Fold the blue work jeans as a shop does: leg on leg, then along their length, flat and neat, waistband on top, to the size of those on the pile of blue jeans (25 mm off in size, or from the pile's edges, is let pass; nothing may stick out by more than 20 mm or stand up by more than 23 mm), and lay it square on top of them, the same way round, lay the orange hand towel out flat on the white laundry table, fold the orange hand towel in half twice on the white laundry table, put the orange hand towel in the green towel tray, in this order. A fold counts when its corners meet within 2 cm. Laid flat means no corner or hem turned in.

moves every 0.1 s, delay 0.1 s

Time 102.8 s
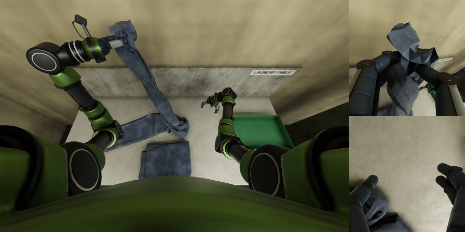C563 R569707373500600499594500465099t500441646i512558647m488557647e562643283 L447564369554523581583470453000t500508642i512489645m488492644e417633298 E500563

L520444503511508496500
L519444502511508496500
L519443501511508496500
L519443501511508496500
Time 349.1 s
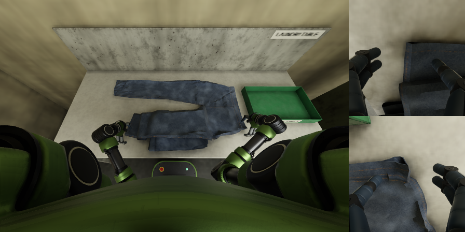C562 R618685323499600500503500400086t500448646i512551647m488551647e556652250 L416687312499600501525499597085t500552646i512449647m488449647e455647223 E500563

R500504499
hold
L499501499
hold
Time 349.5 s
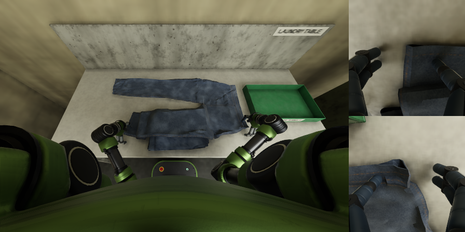C562 R619684323499600500503500400086t500448646i512551647m488551647e556652251 L417686312499600501525499597085t500552646i512449647m488449647e455647223 E500563

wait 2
R500500499
R500501499 L500501499
R500502499 L500502499
R499502499 L500503499
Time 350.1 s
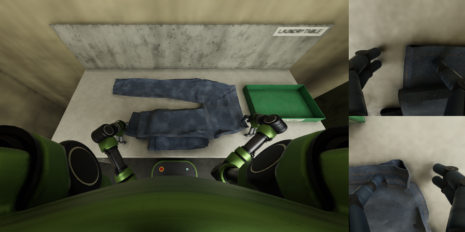C562 R619684323499600500503500400086t500448646i512551647m488551647e556652251 L416687312499600501525499597086t500552646i512449647m488449647e455647223 E500563

R499502499
R499502499 L499503499
R499503500 Lt500501500
R499503500t500501500i500499500m500498500 L499502500t500499500i500502500m500502500
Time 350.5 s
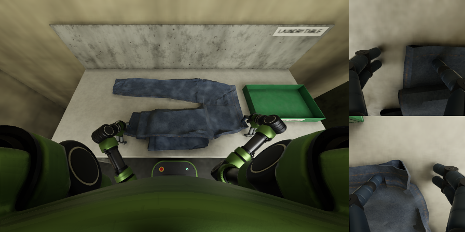C562 R619685323499600500503500400086t500448646i512551647m488551647e555652251 L416687312499600502525499597086t500552645i512449647m488449647e455647223 E500563

R499502502t500505500i500495500m500495500 L500502502t500495500i500505500m500505500
R499502505t500506500i500494500m500494500 L501502505t500493500i500507500m500507500
R499501508t500512500i500488500m500488500 L502502508t500488500i500512500m500512500
R499501510t500502500i500499500m500499500 L502502510t500498500i500501500m500502500
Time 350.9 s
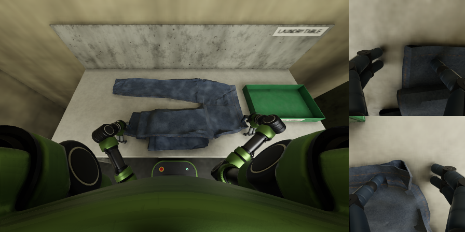C562 R619685324499600500503500400078t500452645i512546647m488546647e556652251 L417687313499600502525499597078t500548645i512454647m488454646e455648223 E500563

R499501510t500509500i500493500m500493500 L502502510t500490500i500507500m500507500
R499501511t500504500 L502502510t500482498i500513499m500513499
R499501511t500512500i500488500m500488500 L503502511t500479497i500518498m500517498
R499501511t500512500i500488500m500488500 L503502511t500475494i500521496m500521496
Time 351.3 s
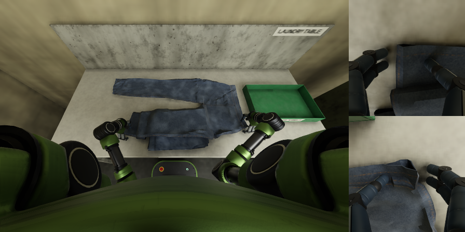C562 R618685328499600500503500400061t500461645i512539647m488539647e557652252 L417687316499600502525499597053t500534644i512464646m488464646e453648225 E500563

R499501511t500512501i500488500m500488500 L503501510t500502502i500500501m500500501
R499501510t500505501i500495500m500495500 L502500510t500501503i500502502m500502502
R499502510t500504501i500494500m500494500 L503500510t500502504i500501502m500501502
R499502510t500505500i500494500m500494500 L503502510t500499502i500504501m500504501
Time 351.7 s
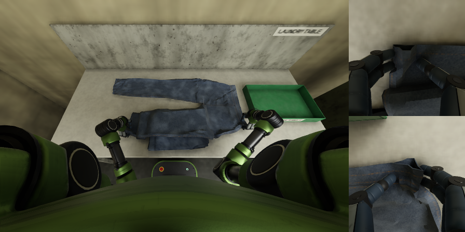C562 R618685331499600500503500400038t500473645i512528647m488528647e559651254 L418687320499600501525499597034t500524644i512473646m488473646e450649227 E500563

R500501509t500505500 L502502508t500498501i500505500m500505500
Rt500505500i500494500m500494500 Lt500498501i500505500m500505500
Rt500504501i500494500m500494500 Lt500498501i500505500m500505500
R500502501t500503501i500494500m500494500 Lt500498501i500505500m500505500
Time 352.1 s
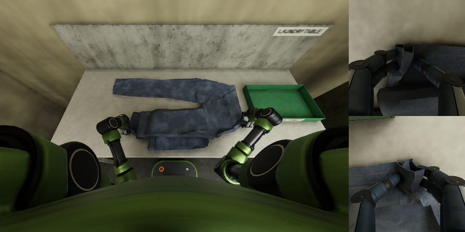C562 R618685334499600500503500400025t500481645i512522647m488523647e560651256 L419687322499600501525499597022t500518644i512478647m488478647e449650229 E500563

Rt500504501i500494500m500494500 Lt500498501i500505500m500505500
R500501499t500505500i500494499m500494499 L500502499t500498501i500505500m500505500
Rt500505500i500494499m500493499 Lt500497501i500505500m500505500
Rt500505500i500494500m500494500 L500502499t500497501i500505500m500505500
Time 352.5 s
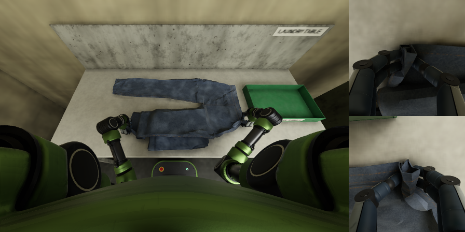C562 R618685334499600500503500400014t500485645i512516647m488517647e560651256 L419687322499600502525499597014t500515645i512484647m488483647e449650229 E500563

Rt500505500i500495500m500494500 Lt500496501i500505500m500505500
Rt500500499i500494500m500494500 Lt500496501i500505500m500506500
Rt500500499i500493499m500493499 Lt500496500i500505500m500506500
Ri500492499m500492499 Lt500495500i500506500m500506500
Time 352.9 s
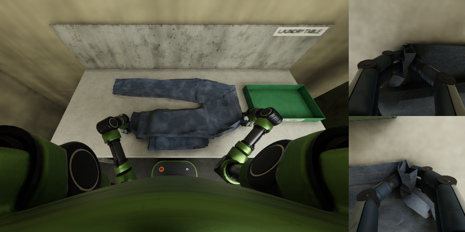C562 R618685334499600500503500400011t500486646i512513648m488513648e560651256 L419687322499600502525499597004t500510645i512489647m488489647e449650229 E500563

Rt500501500i500492499m500492499 Lt500499500i500506499m500507499
Rt500500501i500492499m500492499 Li500507499m500507499
Ri500494498m500491498 Li500507499m500508499
Rt500508497i500491496m500490496 Li500507499m500508499
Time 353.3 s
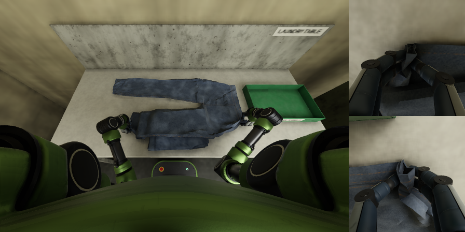C562 R618685334499600500503500400009t500483646i512509649m488509649e560651256 L419687322499600502525499597001t500510646i512492648m488492648e449650229 E500563

Rt500519492i500483492m500484492 Lt500497499i500504498m500505498
Rt500527486i500478489m500478488 Lt500487494i500511494m500512494
Rt500527486i500479489 Lt500478489i500518491m500519490
Lt500474485i500522488m500523487
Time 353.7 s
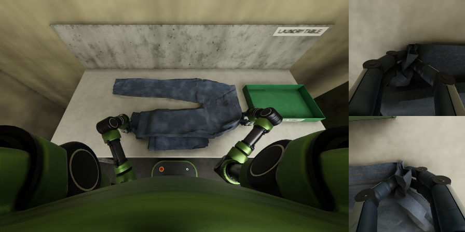C562 R618685334499600500503500400003t500485645i512505646m488505647e560651256 L419687322499600501525499597000t500510645i512494647m488494648e449650229 E500563

Rt500525487 Lm500522488
Li500521489
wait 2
R500499499 L498499499
R500497499501501500500 L495495499501500500500
R500494500502501500500 L492488499502499500500
R500490500504501500500 L488480500504498500500
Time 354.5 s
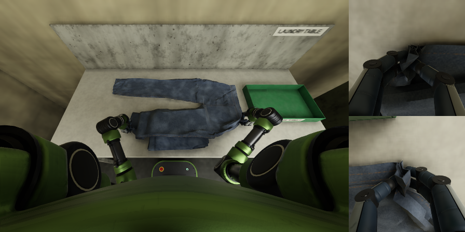C562 R618685334499600500503500400002t500486645i512505646m488505646e560651256 L419686322499600501525499597000t500509644i512495647m488495647e449650229 E500563

R500486501504501500500 L484474501505498500500
R500484501505501500500 L478472501506497500500
R500484502505502500500 L472474502506496500500
R500486503506501500500 L467479503507495499500
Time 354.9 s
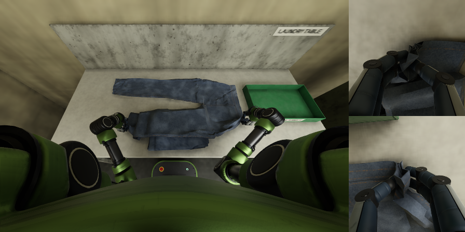C562 R618681334499600504501504400002t500486645i512505646m488505646e560651255 L414679323499600506523494597000t500509644i512495647m488495647e449650231 E500563

R499487503506501500500 L463483504507494499500
R499488504505501500500 L462487505507494499500
R499489503505501500500 L461488506506494499500
R500490504505501500500 L461489506506494499500
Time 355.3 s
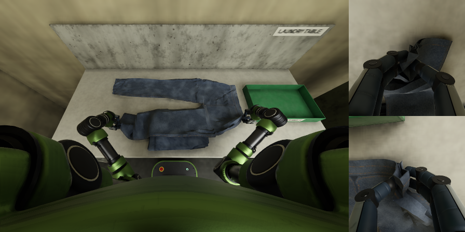C562 R618677335499599511500511401002t500486645i512505646m488505646e559651254 L403673324500599514517486598000t500509644i512495647m488495647e448651237 E500563

R500490504505501500500 L461489507506494499500
R500489504505501500500 L461489507506494500500
R500490504504500500500 L464491506505495500500
R500491503504500500500 L467492505505495500500
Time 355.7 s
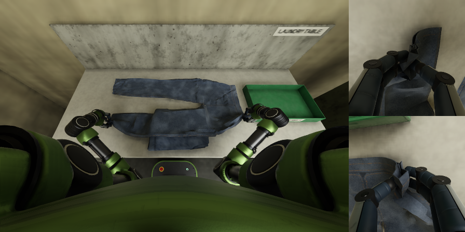C562 R618674337499599516499516401002t500486645i512504646m488505646e559651254 L391670327500598520510480597000t500509644i512495647m488495647e444652244 E500563

R500493502 L474494504504496500500
R500494501503501500500 L480495502503497500500
L487497501
R500498500
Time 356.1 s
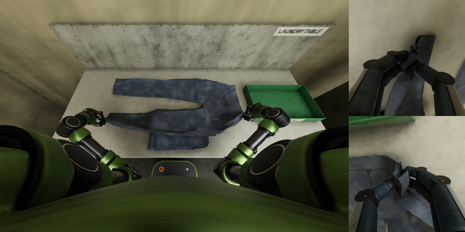C562 R618671338499598519499519402002t500486645i512504646m488505646e559651254 L382668329499597525506475597000t500509644i512495647m488495647e440652248 E500563

hold
hold
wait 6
L500499500
R500497500501500500500 L500496502501500500500
